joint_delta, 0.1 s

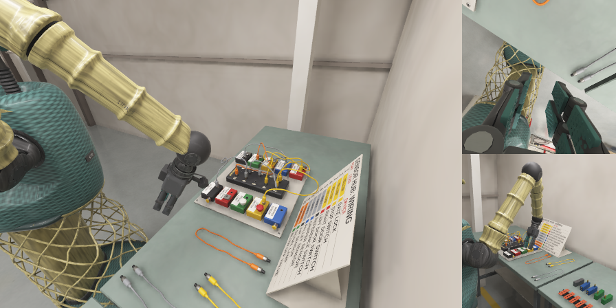R joints 150 18 1 112 -11 -69 17, 563 -296 1052, -49 14 -86, -25 -97 -1, 33. Torso joints 635. Base. Camera 750 -790 1510, 3 85 -52, 100 -7 -5

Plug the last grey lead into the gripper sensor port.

R479542451493528434513502 B500500500
